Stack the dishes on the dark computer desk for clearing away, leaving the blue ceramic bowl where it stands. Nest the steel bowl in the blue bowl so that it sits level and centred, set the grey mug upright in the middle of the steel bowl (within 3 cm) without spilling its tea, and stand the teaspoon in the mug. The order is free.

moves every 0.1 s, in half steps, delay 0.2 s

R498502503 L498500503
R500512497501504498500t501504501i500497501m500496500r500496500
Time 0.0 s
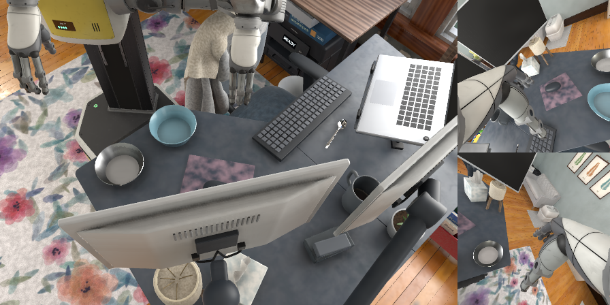C561 R396674400500600500495500400104t509490633i525612635m507613635r489613631e310631427 L510694410500600500505500600104t509510633i525388635m506387635r489387631e538703496

R500528490504508498500t501507501i500493501m500493500r500493500
R503552478511514495500t502510500i500490500m500490500r500490500
R506576467515520493500t502510500i500490500m500489500r500490500
R507594459516526492500t502509500i500491499m500489500r500489500
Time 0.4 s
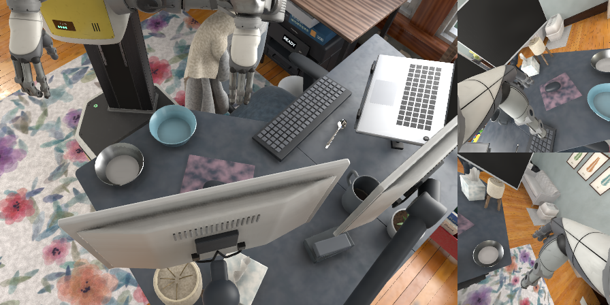C561 R397678398501600502491502400095t510496634i525606636m506607635r489608631e311632426 L510694411500600500505500600104t509510633i525388635m506387635r489387631e538703496

R508604454519530491500t502509500i500491500m500489500r500489500
R509610453520532490500t502510500i500490500m500489500r500489500
R509612453520532490500t502510500i500490500m500489500r500489500
R506614453519532491500t502510500i500489500m500489500r500489500
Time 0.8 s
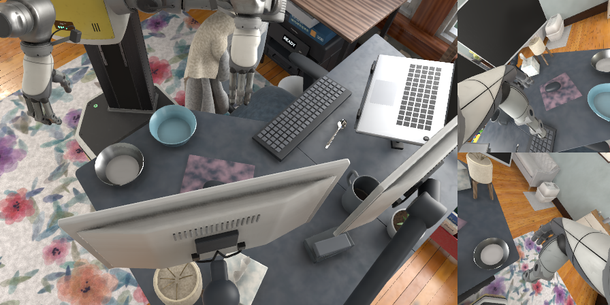C561 R399699389509598515471517406070t512508634i525594636m506593635r489594631e315644418 L510694410500600500505500600104t509510633i525388635m506387635r489387631e538703496

R506614453519532491500t502510500i500489500m500489500r500489500
R509612453518532488500t502509500i500489500m500493500r500494500
R509612453518532488500t501508500i500495500m500495500r500495500
R507604456517530490500t500502500i500496500m500496500r500496500
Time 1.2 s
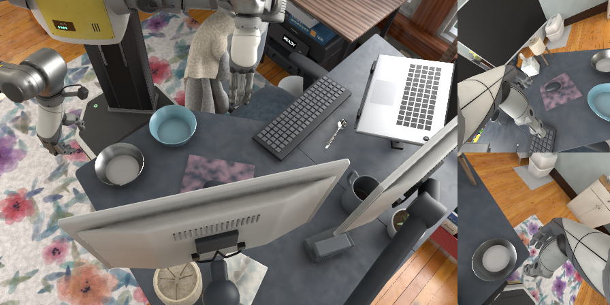C561 R402723378521594527451534420044t514520634i525580636m506579635r489580631e319661410 L510694410500600500505500600104t509510633i525388635m506387635r489387631e538703496

R505594462516528492500t500503500
R505574469510522493500t500503499i500496499
R502550480506514495500t501513497i499492498m500496499
R500526490502508497500t500501500i500501500m500501500 L498500503
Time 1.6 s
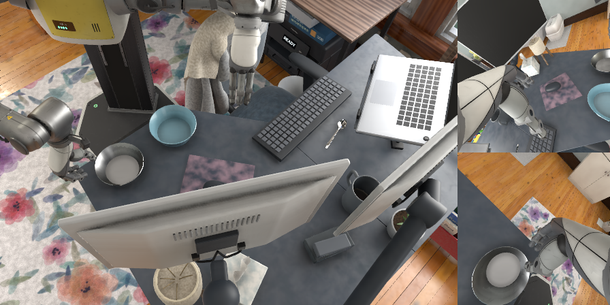C561 R404745369534588533438548438034t514525634i525575636m506575635r489575631e324679406 L510694410500600500505500600104t509510633i525388635m506387635r489387631e538703496

R498510499i500503501m500501500
R499502502
hold
R499500502500500500500
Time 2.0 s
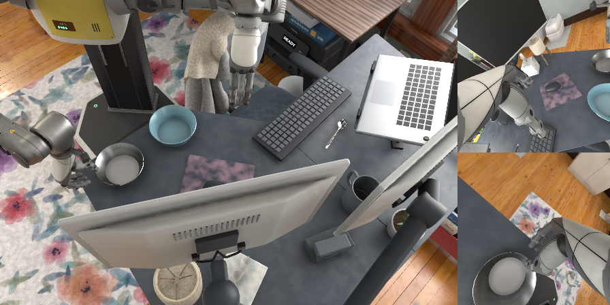C561 R405750367537587533436550442030t515528634i525574635m506575635r489575631e325685406 L510694410500600500505500600104t509510633i525388635m506387635r489387631e538703496

hold
R499504504
R502518504
R505532506
R509542509
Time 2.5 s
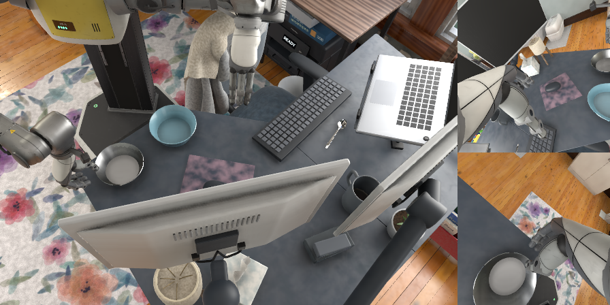C561 R405750367537587533436550442031t515527634i525575636m506575635r489575631e325685406 L510694410500600500505500600104t509510633i525388635m506387635r489387631e538703496

R510544510
R509536511
R506526512
R503514507
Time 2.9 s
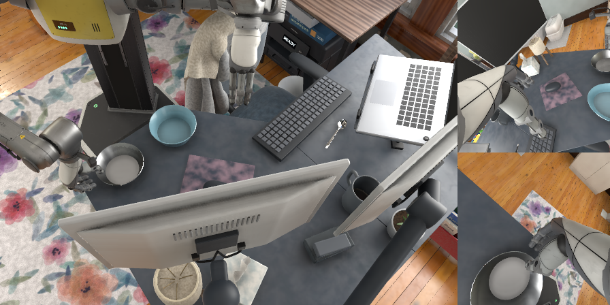C561 R407757368537587534436550442031t515527634i525575636m506575635r489575631e328689405 L510694410500600500505500600104t509510633i525388635m506387635r489387631e538703496

hold
hold
Rt500501500i500497500m500498500r500498500
Rt501504500i500494500m500495500r500495500
Rr500495500
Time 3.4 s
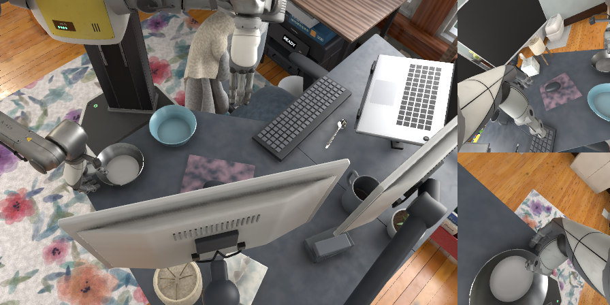C561 R408762369537587533436550442031t515527634i525575636m506575635r489575631e328691405 L510694410500600500505500600104t509510633i525388635m506387635r489387631e538703496

Ri500494499m500495500r500495500
Rt500503501i500494500m500495500r500495500
Ri500495500m500495500r500495500
Rt501504500i500496500m500495500r500495500
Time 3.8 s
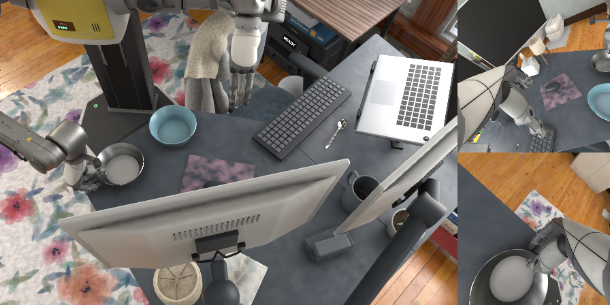C561 R408762369537587533436550442021t515531634i525567635m506569635r489569631e328691405 L510694410500600500505500600104t509510633i525388635m506387635r489387631e538703496

Rt501506500i500494500m500495500r500495500
Rt501506500m500495500r500495500
Rt501505500i500495500m500495500r500495500
Rt500501500i500495500m500495500r500495500
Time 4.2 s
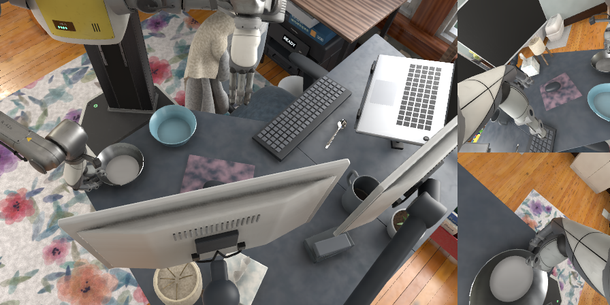C561 R408762369537587533436550442010t516536634i525561636m506562635r489563631e328691405 L510694410500600500505500600104t509510633i525388635m506387635r489387631e538703496

Rt500499500m500495500r500495500
Rt501506498i500497498m500499499r500494500
Rt503523492i498489495m500496497r500495500
R498498503t505536483i496482490m499492495
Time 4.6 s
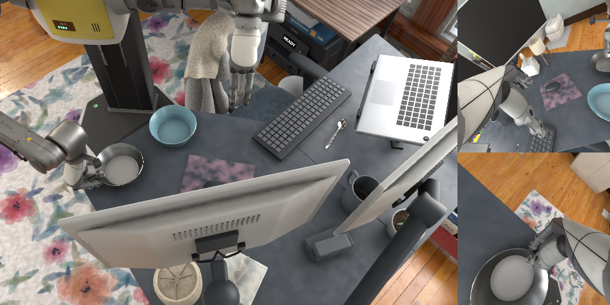C561 R408762369537587533436550442003t516538635i525556636m506556635r489556632e328691405 L510694410500600500505500600104t509510633i525388635m506387635r489387631e538703496

R499486502t505538480i495478489m499490495r500492496
R499472502t504537481r500491495
R499458502t504536481i495477488r500492496
R496450502t504536481r500495498
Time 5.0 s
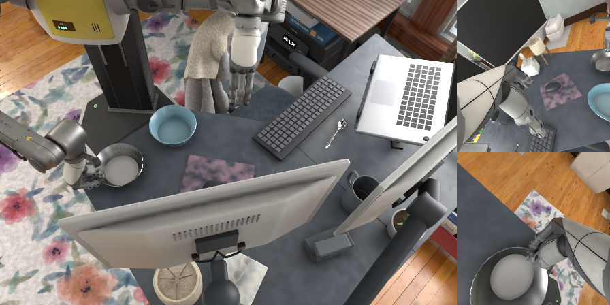C561 R408760369537587533436550442000t517543634i524556635m506555634r489553631e328690405 L510694410500600500505500600104t509510633i525388635m506387635r489387631e538703496

R496456502t504536481
R499472502t504536481
R500486503t504536481r501494497
Rt504536481
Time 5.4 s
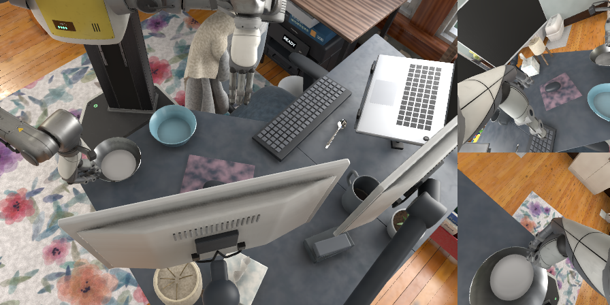C561 R408750369537587533436550442000t517542634i525556635m505555634r488552631e328685406 L510694410500600500505500600104t509510633i525388635m506387635r489387631e538703496

Rt504536481
Rt503536481
Rt503536481
Rt503536481
R496502502t503536481
R495502504t503536481
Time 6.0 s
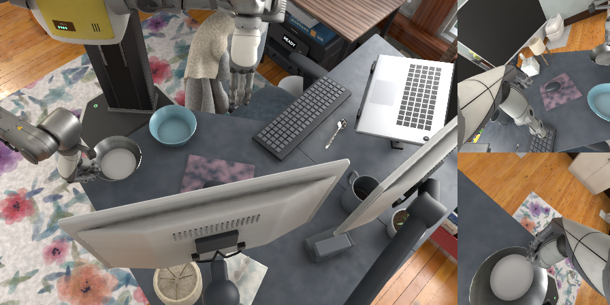C561 R408749369537587533436550442000t517542634i525556635m505555634r489552631e328684406 L510694410500600500505500600104t509510633i525388635m506387635r489387631e538703496

Rt503536481
Rt503536481
Rt503536481
Rt503536481m500492496
R507496510t502536481
R521490525t502536481
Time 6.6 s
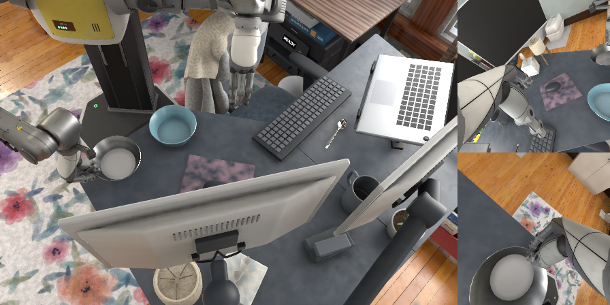C561 R408750369537587533436550442000t517542634i525556635m505555634r489552631e327684406 L510694410500600500505500600104t509510633i525388635m506387635r489387631e538703496

R539482542498500499500t502536481
R556476559t502536481
R565474571500500497500t502536481
R570476577498500496500t502536481
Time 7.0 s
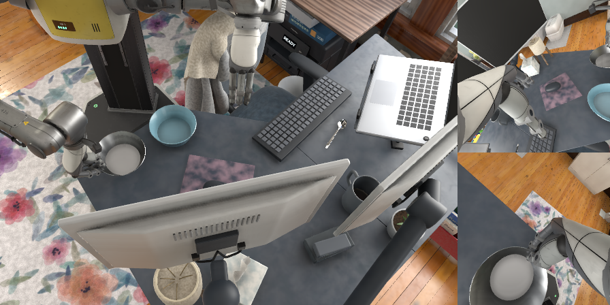C561 R413748374537587533436550442000t517542634i525556635m506555634r489552631e330683406 L510694410500600500505500600104t509510633i525388635m506387635r489387631e538703496

R571484580t502536481
R572494581500500497500t502536481
R570502577498500496500t502536481
R568508573t502536481
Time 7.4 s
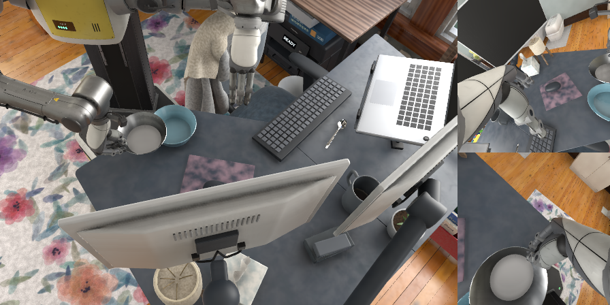C561 R429743390539587531437550441000t517542634i525556635m506555634r489552631e341679408 L510694410500600500505500600104t509510633i525388635m506387635r489387631e538703496

R555510561t501536481
R539508542500498497500t501536481
R521504525t501536481
Rt501536481
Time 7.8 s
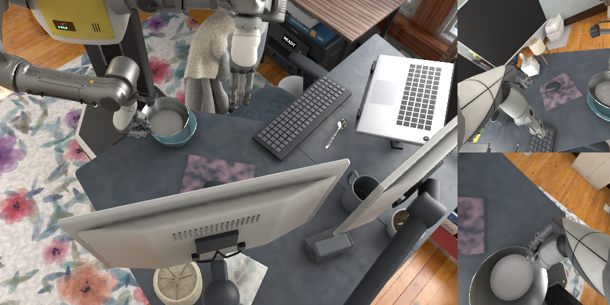C561 R443744403540587530437550440000t517542634i525556635m506555634r489552631e354679411 L510694410500600500505500600104t509510633i525388635m506387635r489387631e538703496

Rt501536481
Rt501536481
Rt501536481
R499510502t501536481
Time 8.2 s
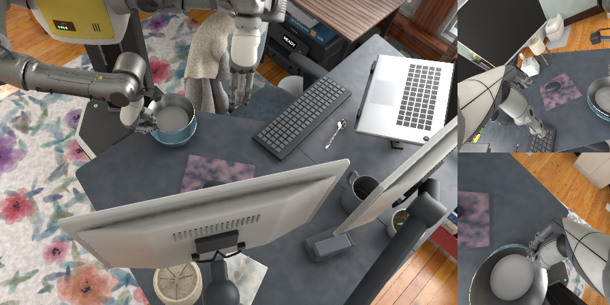C561 R447744408540586530438550440000t517542634i525556635m506555634r489552631e357679412 L510694410500600500505500600104t509510633i525388635m506387635r489387631e538702496

R498526499503500500500t501536481
R497536498504500498500t500536481
R497540500t500536481
R499536502501500498500t500536481
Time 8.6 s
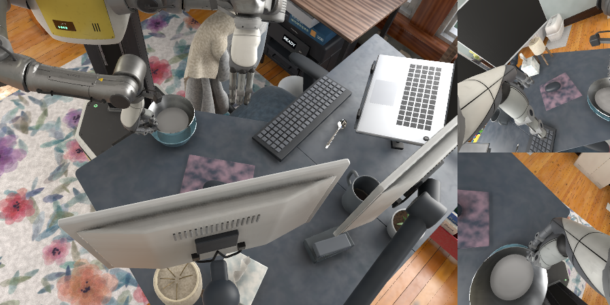C561 R447747407540586531438551440000t517542634i525556635m506555634r489552631e357681412 L510694410500600500505500600104t509510633i525388635m506387635r489387631e538703496

R499530502t500534483i495478488m500493496
R496518502t499517493i498489495m500496498r500497499
R496508502t500500499i500501500m499500500r500501500
Rt500499500m500501500
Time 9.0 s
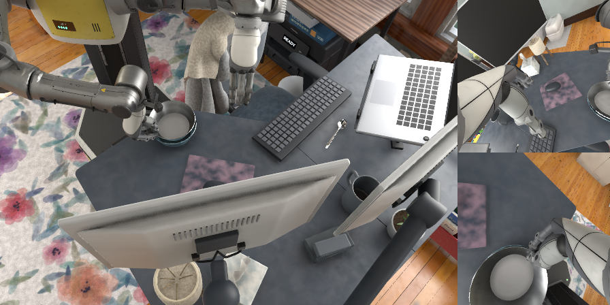C561 R447754407541585532439552441000t517542634i525556635m506555634r489552631e357686411 L510694410500600500505500600104t509510633i525388635m506387635r489387631e538703496

Rr500501500
Rt500501500i500502501m500502500r500501500
Ri500503500m500502500r500502500
Rt500497499i500509500m500506500r500506500
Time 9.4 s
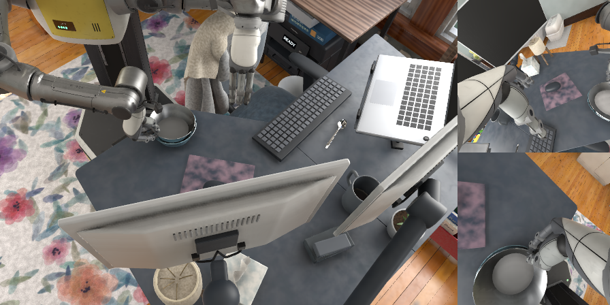C561 R447756407541585532439552441001t517539634i525556635m505556634r489553631e357686411 L510694410500600500505500600104t509510633i525388635m506387635r489387631e538703496

Rt499496499i501512500m500507501r500509500
Ri501513501m501506501r500509500
Rt500499500i501512502m501505501r500507500
Rt500501501i500510503m501504502
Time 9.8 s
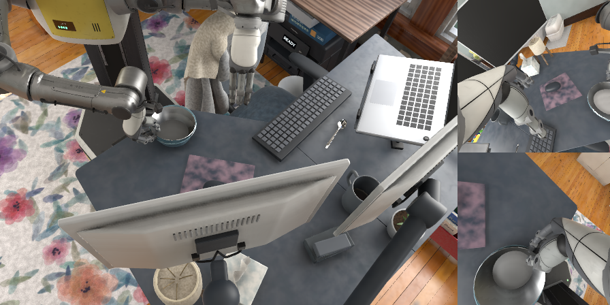C561 R447755407541585532439552441009t516536634i524560633m506561634r489561631e357686411 L510694410500600500505500600104t509510633i525388635m506387635r489387631e538703496

Ri500509503m501504502
Ri501506502
Ri500496500
Rt500499500m500506502r500501500
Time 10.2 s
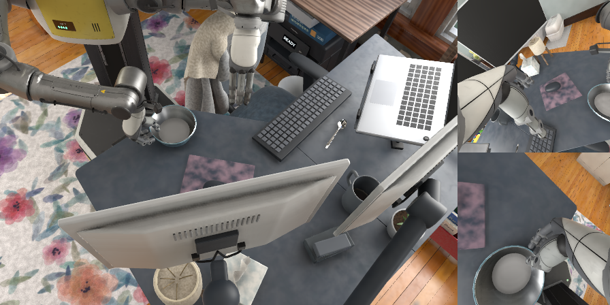C561 R447755407541585532439552441016t516536634i525572636m507563634r489566631e357686411 L510694410500600500505500600104t509510633i525388635m506387635r489387631e538703496

R499496502t499497500i500498499m500509502r500503500
R498484499m500510502
R500476497m500504501
R500472500m500498499
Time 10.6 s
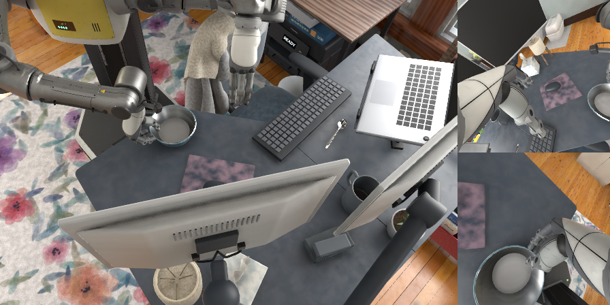C561 R447755407541585532439552441019t516534635i525568635m507570636r488568631e357686411 L510694410500600500505500600104t509510633i525388635m506387635r489387631e538703496

R504482505
R506496509
R507508510
R507512507
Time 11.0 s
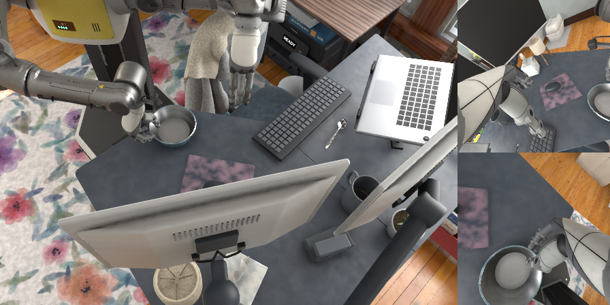C561 R448750407541585532439552441020t516533635i525569635m507570635r488569631e357683412 L510694410500600500505500600104t509510633i525388635m506387635r489387631e538703496

R502512504
hold
R498494503
R498478503
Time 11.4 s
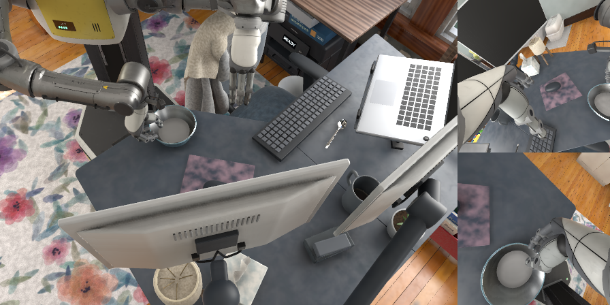C561 R449752408541585532439552441020t516533635i525569635m507569635r488569631e359684412 L510694410500600500505500600104t509510633i525388635m506387635r489387631e538703496

R498466503
R498456503
R498456503
R498466503
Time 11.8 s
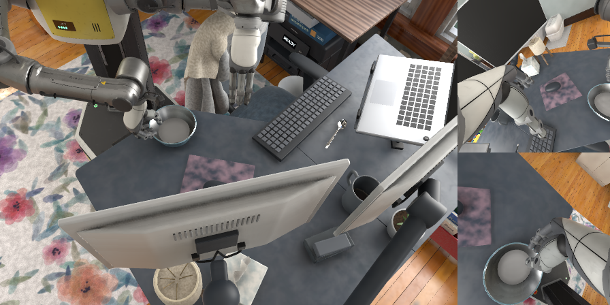C561 R449747408541585532439552441020t516533635i525569635m507569635r488569631e358682412 L510694410500600500505500600104t509510633i525388635m506387635r489387631e538703496

R498480503
hold
hold
hold
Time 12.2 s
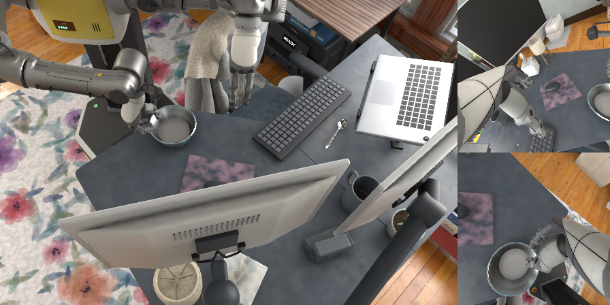C561 R449740408541585532439552441020t516533635i525569635m507569635r488569631e358678413 L510694410500600500505500600104t509510633i525388635m506387635r489387631e538703496

R498496503 L498496503
R498486503e506486502 L498486503e501482498
R499472502e506470502 L498472503e500468500
R497458500e506458502 L498458503e501454498
R496450502e505454503 L498450503e498448496
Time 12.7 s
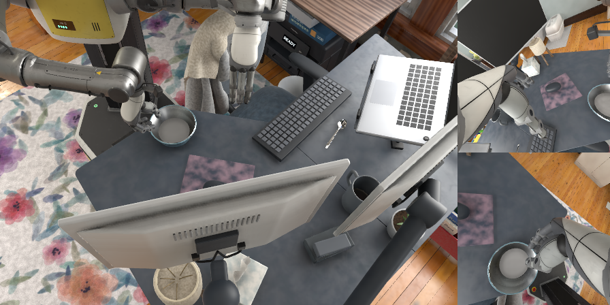C561 R449738408541585532439552441020t516533635i525569635m507569635r488569631e358676413 L510692410500600500505500600104t509510633i525388635m506387635r489387631e538701496

R498456503e505460503 L496456502e498454496
R498466503e506466502 L496464502e500462497
R499468502e506466502 L499466502e500462500
R499466502e506464502 L499466502e500462500
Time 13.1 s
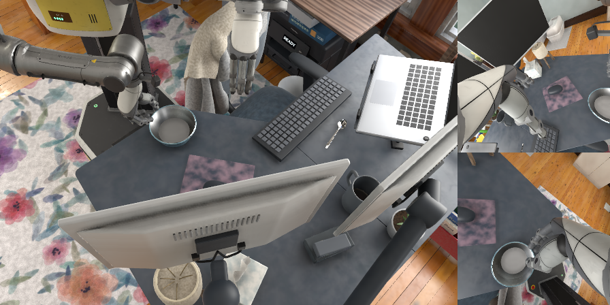C561 R449728408541585532439552441020t516533635i525569635m507569635r488569631e358667413 L510683410500600500505500600104t509510633i525388635m506387635r489387631e538692496

R498464503e506462502 L498464503e500460500
R496462502e506460502 L498460503e500458500
R496462502e506460502 L498462503e500458500
R498462503e506460502 L498462503e501458498
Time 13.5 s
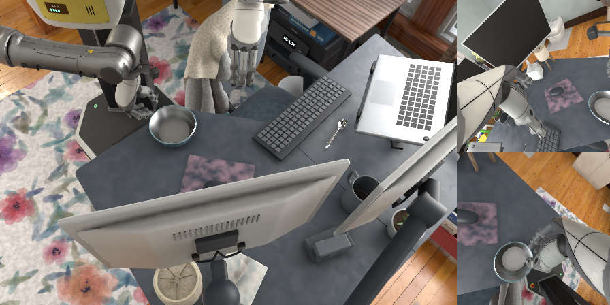C561 R449720408541585532439552441020t516533635i525569635m507569635r488569631e358659413 L510674410500600500505500600104t509510633i525388635m506387635r489387631e538684496

R498462503e506462502 L498462503e501458498
R498464503e506464502 L498464503e501460498
R497474500e506470502 L496474502e499470502
Re507482500 Le499482502
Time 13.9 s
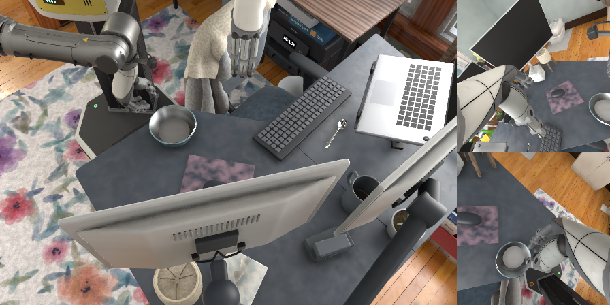C561 R449711408541585532439552441020t516533635i525569635m507569635r488569631e358650413 L510665410500600500505500600104t509510633i525388635m506387635r489387631e538675496

R498500503
hold
hold
hold
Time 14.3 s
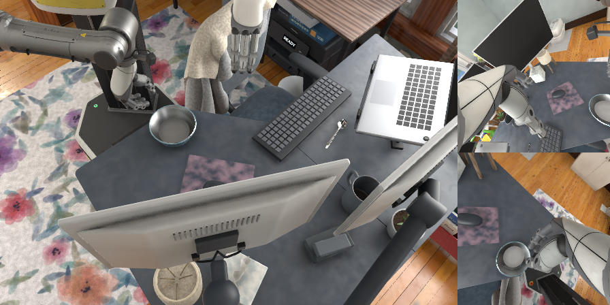C561 R449709408541585532439552441020t516533635i525569635m507569635r488569631e358646412 L510663410500600500505500600104t509510633i525388635m506387635r489387631e537671496

R480498503 L511500488496492502500
R458498504 L525502469494482505500
R434500502 L539506445489472509500
R414500503 L555508426485462511500
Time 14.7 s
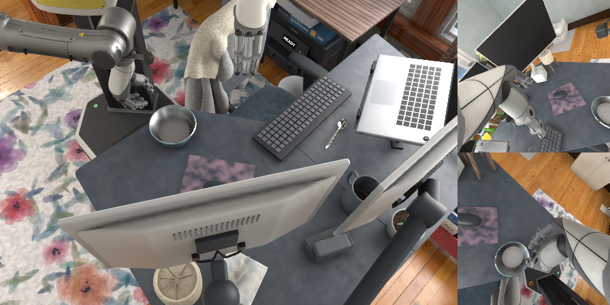C561 R446709408541585532439552441020t516533635i525569635m507569635r488569631e356646412 L512663408498600498500502600104t509510633i525388635m506387635r489387631e537672496

R403500505502500501500 L569512417481456513500
R399500507 L577518412480452515500
R398500506500500503500 L584524413477450515500
R399498507 L586530417477448515500e499490477
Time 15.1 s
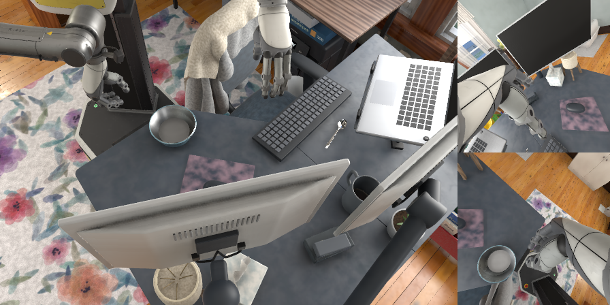C561 R431709409542585532439552441020t516533635i525569635m507569635r488569631e340645408 L522665393491599489476509597104t509510633i525388635m506387635r489387631e537670494

R405500506 L589536423478448514500
R412500506 L591542430478448514500
R433500504 L593552438476450513500
R453500504 L595564450476450513500
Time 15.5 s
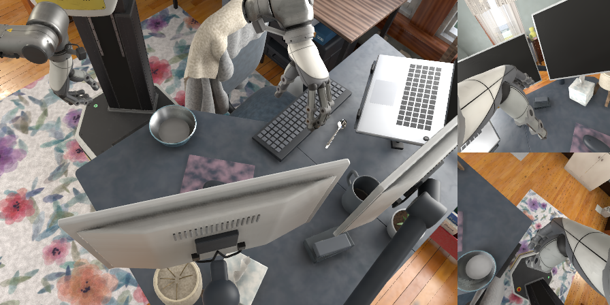C561 R407708410542585531438552441020t516533635i525569635m507569635r488569631e319644407 L544672371486594469437516576104t509510633i525388635m506387635r489387631e537668489

R478500504 L595574462479452512500
L595582474481456513500
R498502503 L591590486482458512500
L586594497483458510500
